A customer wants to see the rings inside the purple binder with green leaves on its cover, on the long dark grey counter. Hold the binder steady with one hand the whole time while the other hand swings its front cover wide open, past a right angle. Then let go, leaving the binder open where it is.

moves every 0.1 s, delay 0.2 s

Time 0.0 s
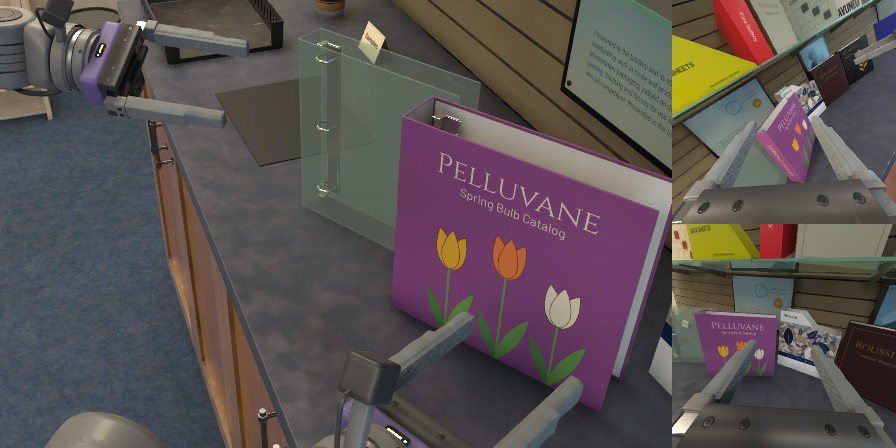C536 R534603356570507571571501430080e393575340 L476591439598507481479541411080e341588378

hold
R500496500 L500496500
R501487500e501490501 L501488500e502492500
R502479500500500499500e502480502 L501480501500500499500e503486499
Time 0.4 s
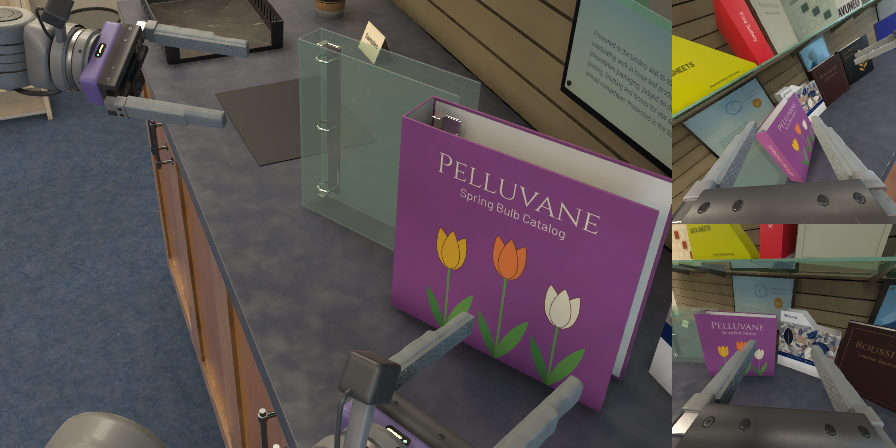C536 R534602356570507571571501430080e393575340 L476591439598507480479541411080e341588378

R503477501e503476503 L503478501e504484497
R503485502e502479503 L504484501e504489496
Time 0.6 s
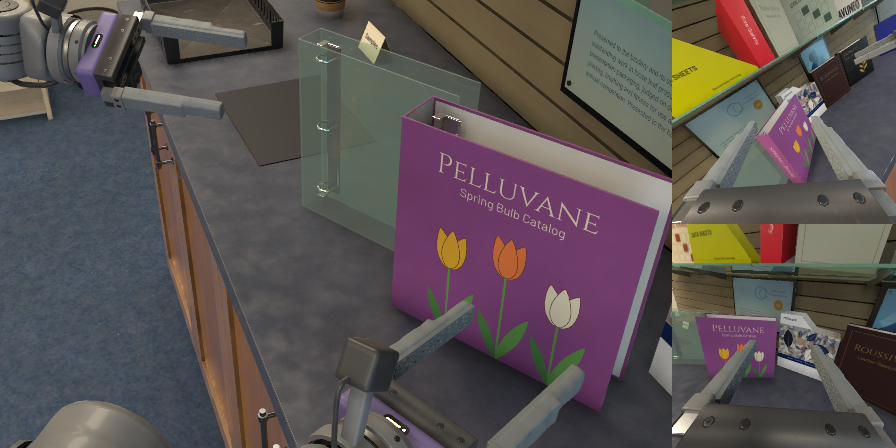C536 R533596356570506571571500430080e393571340 L476585438598506480480542411080e342585378

R499491500500500501500e502486503 L500489500500500501500e503494496
R496499499 L496498499
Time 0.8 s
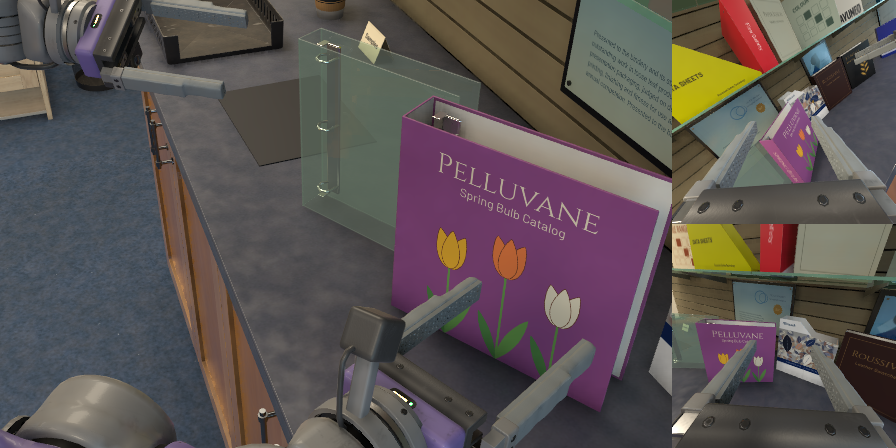C536 R535592356570506571571500430080e394566341 L477581439598506480480542411080e343582377

R496502498 L496502498
hold
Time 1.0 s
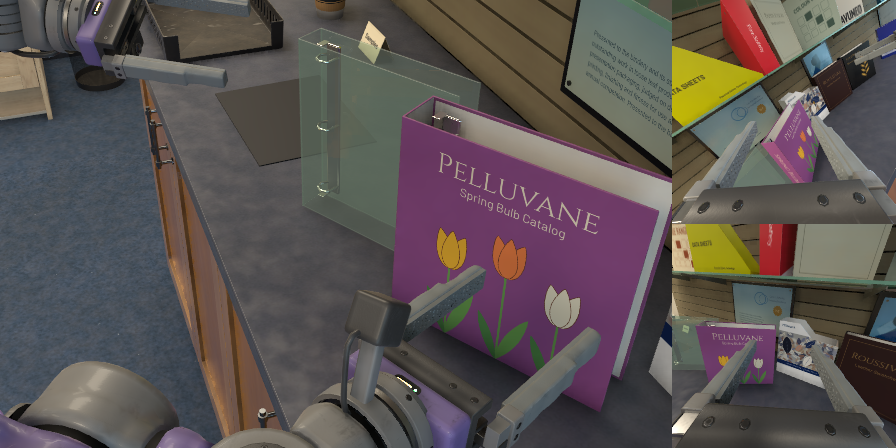C536 R535592356570507571571501430080e394565341 L477581439598507481479541411080e343582376

R499497500
hold
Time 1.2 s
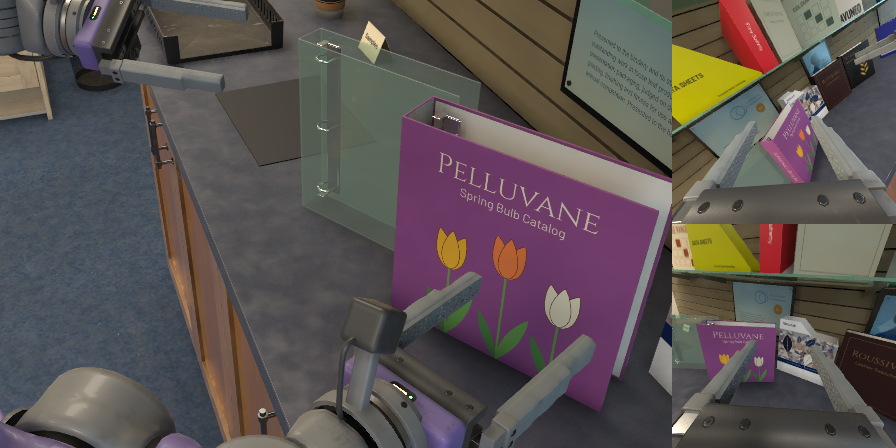C536 R533593356570507571571501430080e394565341 L476581438598507481480542411080e343582376

R503500503499500500500 L504500502500500501500
R502499508496498499500 L507501503500500502500
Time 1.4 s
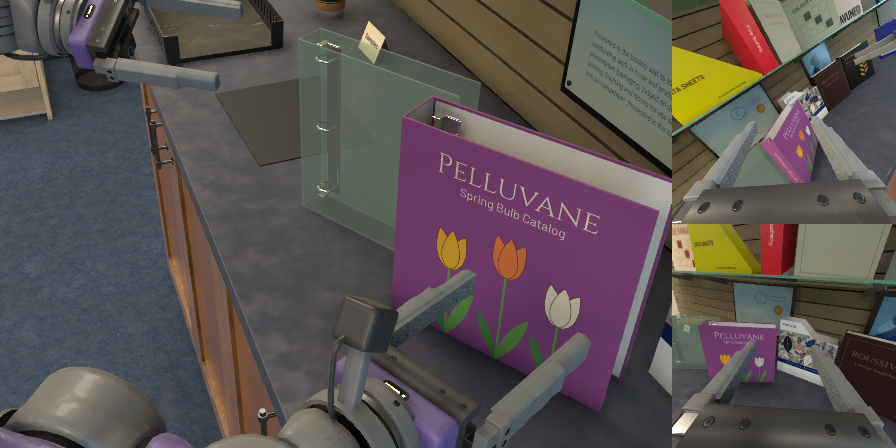C536 R534592356570507571571501430080e394565341 L476581439598507481480542411080e343582376

R502497516493496498500 L511501505500501504500
R505495526488494497500 L519502508500502506500
